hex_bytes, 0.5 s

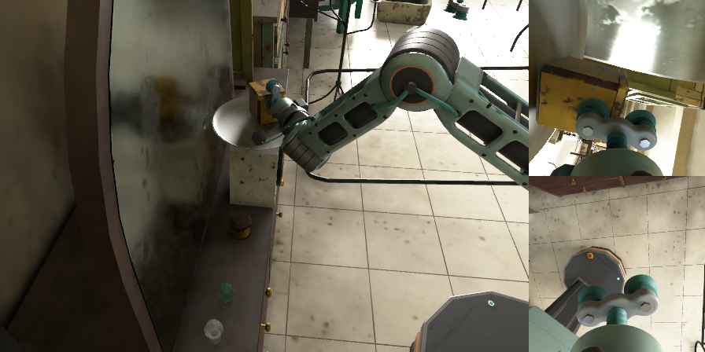R 417 388 925, -11 99 -12, -6 11 99, 40. L 21 561 871, -38 4 93, -1 -100 4, 0. Camera 858, 0 69 73, 100 0 0

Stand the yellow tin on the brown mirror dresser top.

7FF8028008008008010009089E86A57E0876803FFF
